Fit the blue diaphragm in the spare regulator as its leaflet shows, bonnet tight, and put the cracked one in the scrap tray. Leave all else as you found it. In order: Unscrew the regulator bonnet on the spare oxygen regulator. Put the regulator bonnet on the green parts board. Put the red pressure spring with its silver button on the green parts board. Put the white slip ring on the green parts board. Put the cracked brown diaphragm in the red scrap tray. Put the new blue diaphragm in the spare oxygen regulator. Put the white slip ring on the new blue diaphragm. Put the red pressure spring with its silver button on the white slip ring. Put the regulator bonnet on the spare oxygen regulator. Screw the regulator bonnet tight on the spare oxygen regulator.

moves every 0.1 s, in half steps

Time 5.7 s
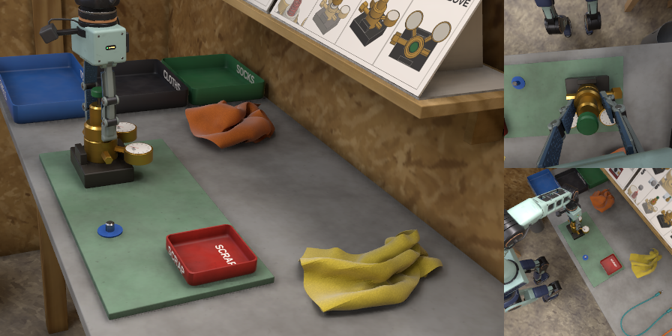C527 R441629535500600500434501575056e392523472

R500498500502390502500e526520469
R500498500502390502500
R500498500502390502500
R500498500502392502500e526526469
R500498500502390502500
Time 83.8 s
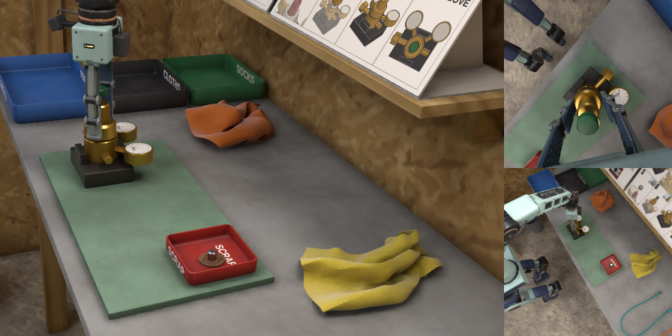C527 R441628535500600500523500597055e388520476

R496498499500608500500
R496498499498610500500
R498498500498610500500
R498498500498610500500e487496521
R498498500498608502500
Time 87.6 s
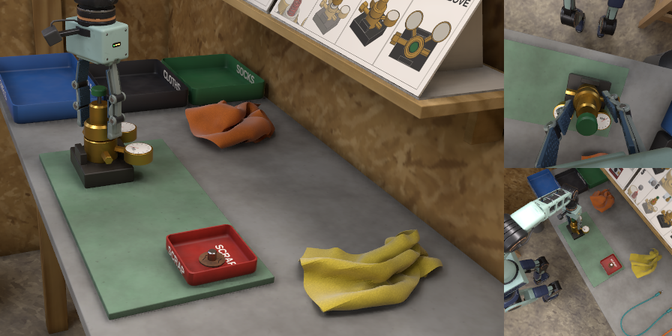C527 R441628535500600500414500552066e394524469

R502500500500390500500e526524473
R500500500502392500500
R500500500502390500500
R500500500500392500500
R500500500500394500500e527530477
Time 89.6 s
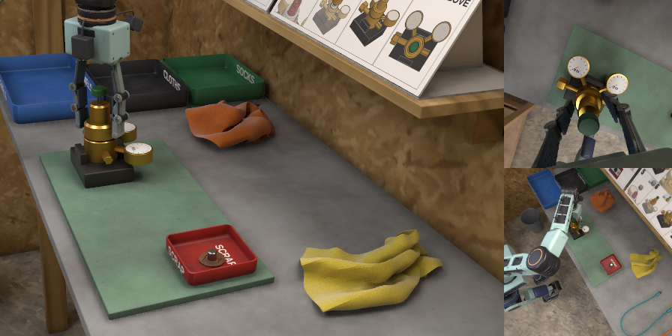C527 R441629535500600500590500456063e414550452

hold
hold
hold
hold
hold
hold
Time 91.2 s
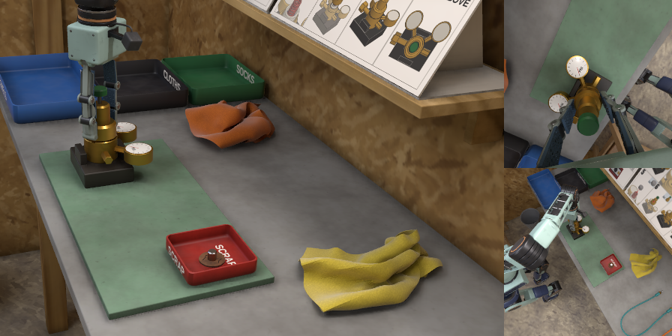C527 R441629535500600500455500411056e405536458

R496500501498610502500e479472523
R496500501498610502500
R496500503498610502500
R496500503498610502500e478476527
R497500504498608502500
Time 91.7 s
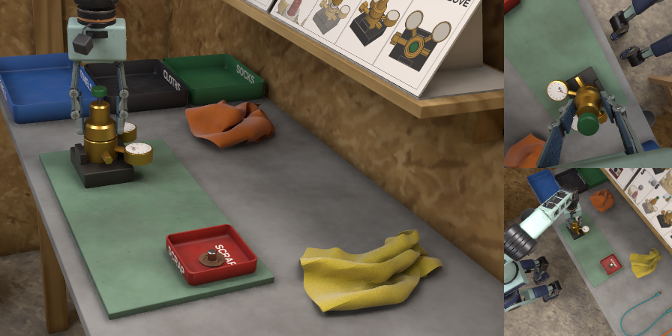C527 R441629535501600500400501493056e399528464

R497500504500610502500
R497500504500612502500
R497500504500610502500e479484523
R497500504500610502500
R497500504500610500500
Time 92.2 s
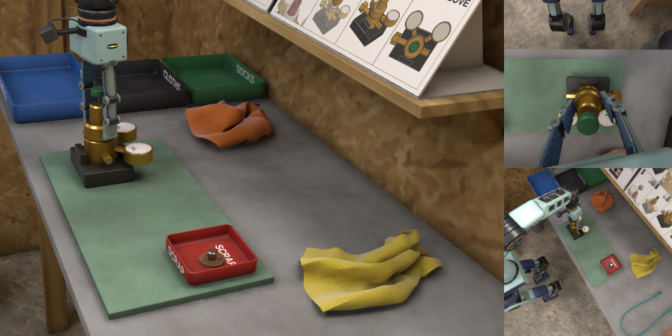C527 R441629535500600500444500583056e392523471

R497500504500608500500
R497500504500610500500e483488522
R497500504500610500500
R497500504498608500500
R496500503498610500500
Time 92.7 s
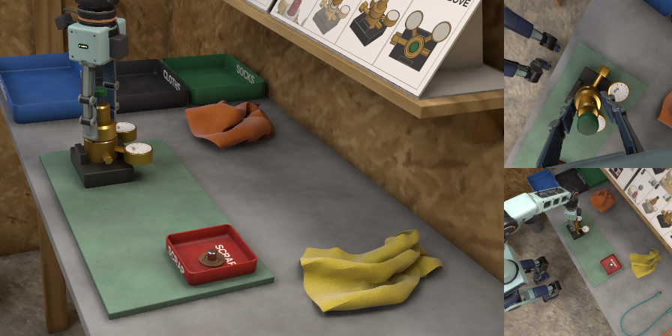C527 R441629535500600500542499591056e387519478

R496500503498610500500e483494522
R496500501498610502500
R498500502500612502500
R496500501498608502500
R496500503498610502500
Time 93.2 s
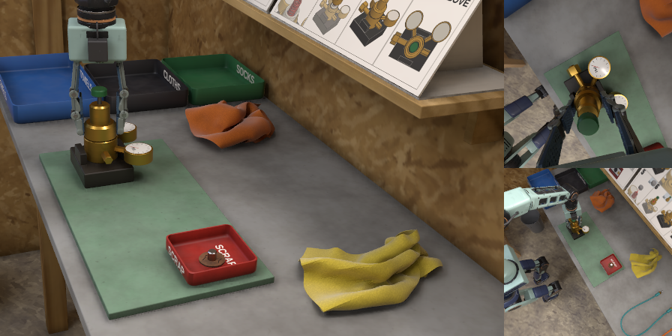C527 R441629535501600500600499509056e382518484

R496500503498608502500e489498519
R496500503500602502500
R496498501500566502500
hold
hold
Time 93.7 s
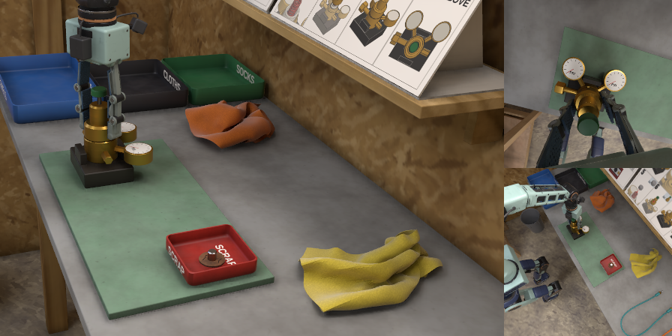C527 R441629535500600500582499443056e380517488

hold
R500500500500500500500
hold
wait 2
R498500500500500500514
R498500500500500500511
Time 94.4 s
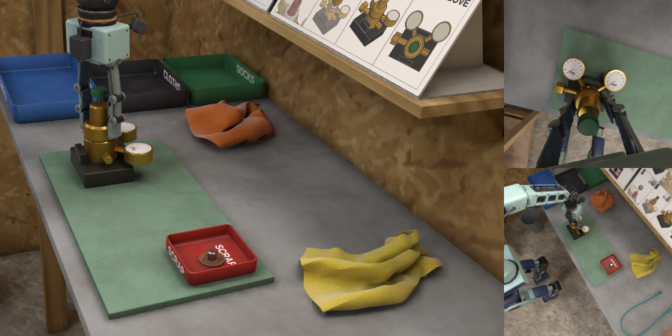C527 R441629535500600500582499443057e380517488

hold
hold
R500500500500490500500
R500500502500470500500
R498500502500444502500
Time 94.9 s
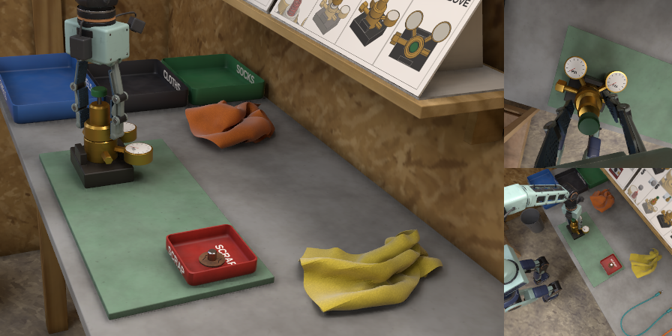C527 R441629535501600500588499452067e380517487

R498500502502416502500
R500500500502398500500
R500500500502392500500
R500500500500390500500e518506474
R500500500500392500500
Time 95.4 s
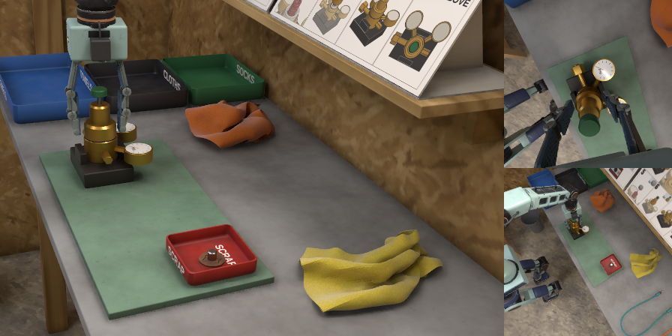C527 R441629536500600500591500541067e384518483

R500500498502390500500
R500500500502390500500
R500500500500390500500
R500500500500392502500e521512475
R500500500502392502500
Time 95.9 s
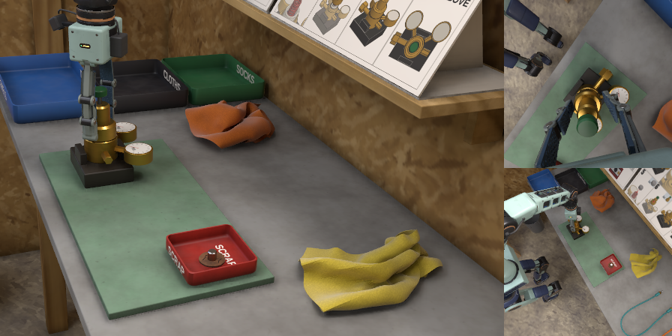C527 R440629535500600500511500599067e388520476

R500500498502392500500
R498500500500390500500e521514475
R500500502500392500500
R502502500502390500500
R500500500502390500500
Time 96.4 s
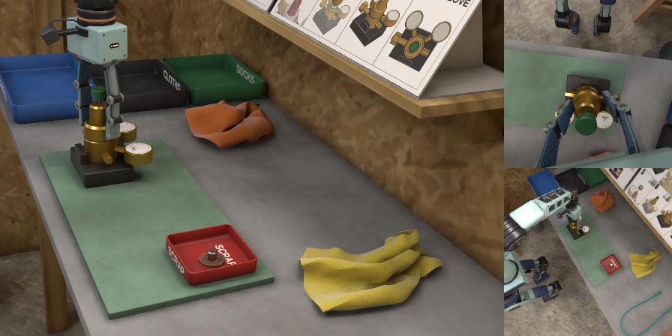C527 R441629535500600500420500560067e394524469

R500500500500390500500e526522473
R500500500500392500500
R500502500500394500500
R498500500500390500500e528528473
R500500500502390500500
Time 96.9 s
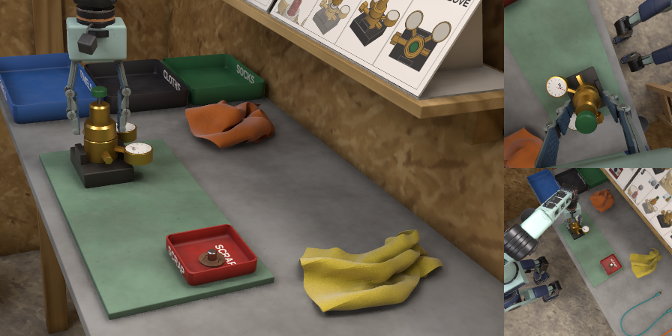C527 R440629535500600500407500463067e401530462

R500500498502390500500
R500500500500390500500
R500500502500390500500e527536481
R500502500500392500500
R500502498500392500500
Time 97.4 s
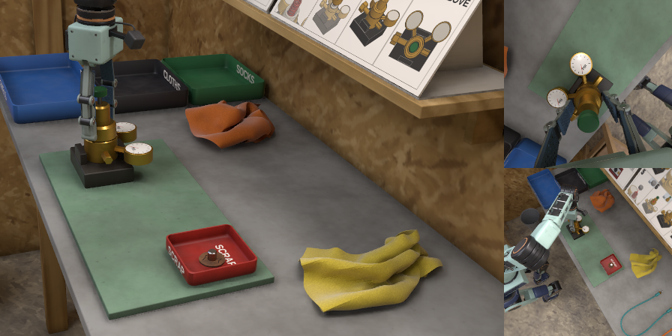C527 R440629535500600500486500401067e407539456

R498500500500392500500e522536485
R500500500500390500500
R502502500502390500500
R500502502502392500500
R500500500500408500500e517532490
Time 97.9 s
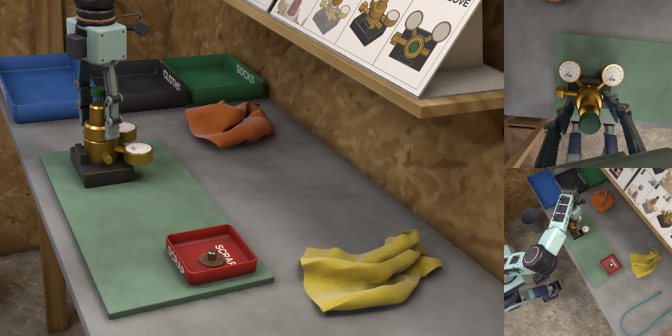C527 R440629535500600500577500437067e413548452

R500500500500450500500
hold
hold
R500500500500500500477
hold
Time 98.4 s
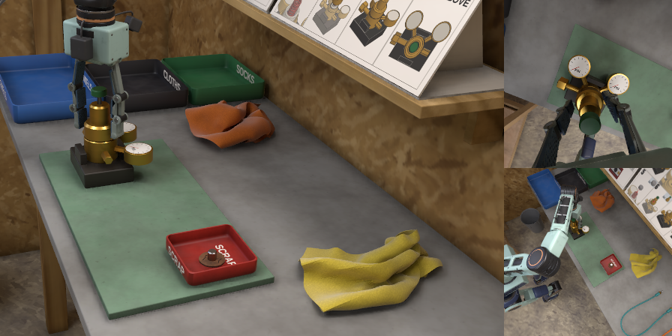C527 R440629535500600500590500456067e414551452

hold
hold
hold
hold
hold
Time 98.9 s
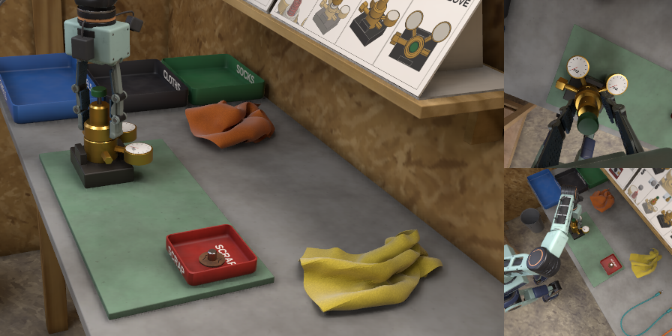C527 R441629535501600500590499456056e414551451

hold
R494500501500536502500
R494500503500572502500
R494500503500594502500e486472512
R494500503500604502500
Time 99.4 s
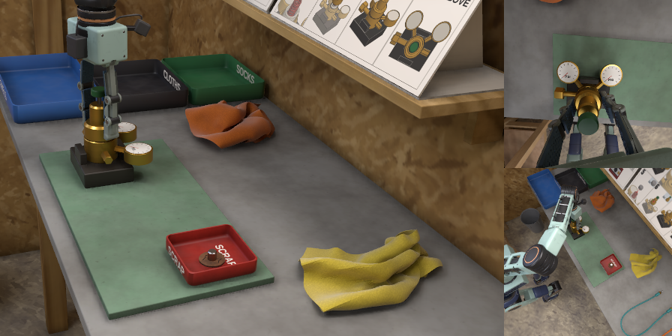C527 R441629535501600500569500428055e412547453

R494500503500610502500
R494500503500610502500e482470516
R494500503500610502500
R494500503500610502500
R494500503500610502500
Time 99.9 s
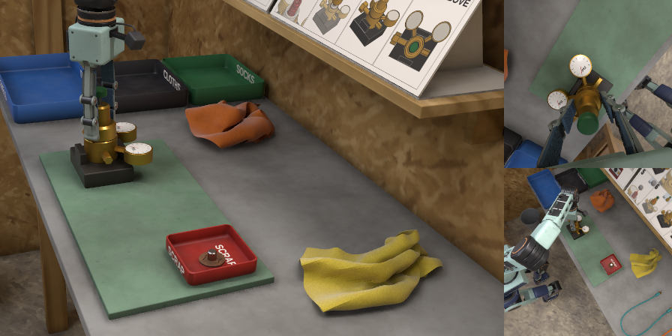C527 R441629535501600500474500403055e406537457

R494500503500610502500e479472523
R494500503498610502500
R494500503498612502500
R494500503500612502500e477474525
R494500501500612502500
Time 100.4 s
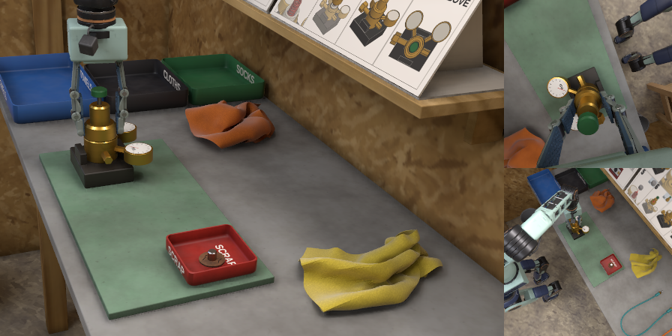C527 R441629535501600500402501482055e399529463

R494500501500612502500
R494500503500610502500
R494500503500612502500e480484526
R494500503500610502500
R494500501500610502500
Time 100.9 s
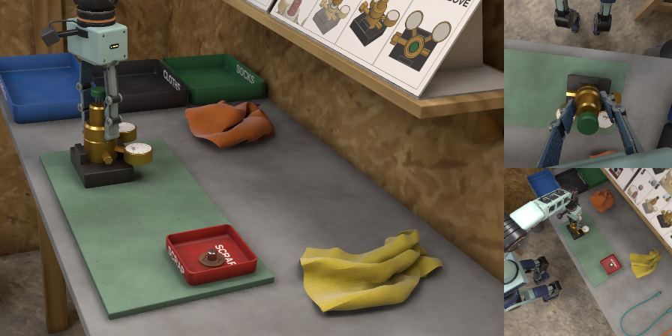C527 R441629535501600500428501569055e393523470

R494500501500612502500
R494500501500610502500
R494500501500608502500e485490522
R494500501500610502500
R494500501500612502500
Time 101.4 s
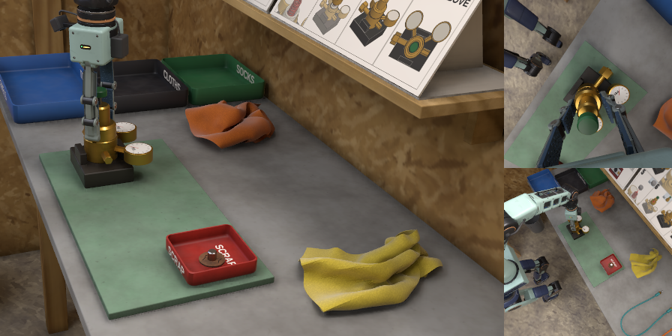C527 R441629535501600500532500595055e387520477

R494500501500612502500
R494500501500610502500e485494520
R494500501500598502500
R494500501500586502500
R494500501498570502500
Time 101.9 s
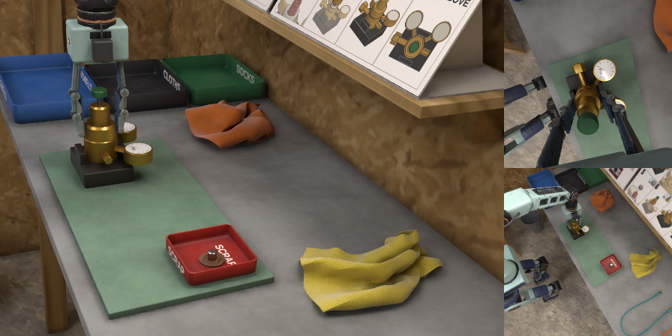C527 R441629535501600500595499530055e383518483

R494500501498558502500
R494500501500546502500
R494500501500538502500
R494500501500530502500
R494500501500524502500
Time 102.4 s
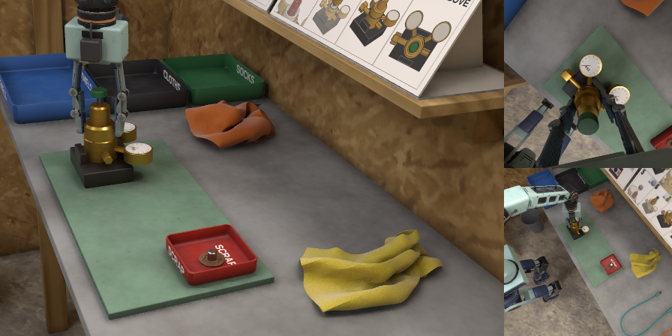C527 R441629535501600500600499490055e381517486

R494500501500518502500
R494500501500514502500
R494500501500510502500
R494500501500510502500
R494500501500510502500e503500496
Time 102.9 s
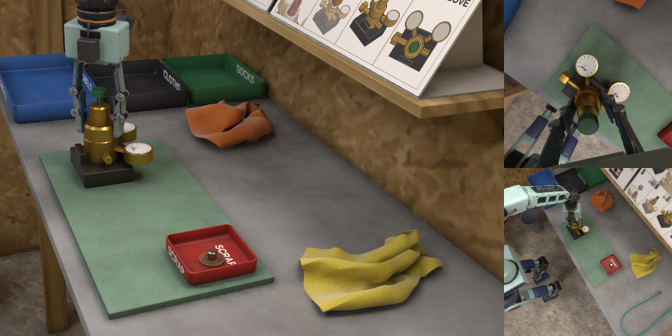C527 R441629535501600500598499480055e381517486

R494500501500510502500
R494500501500512502500
R500500500500500500500
hold
hold
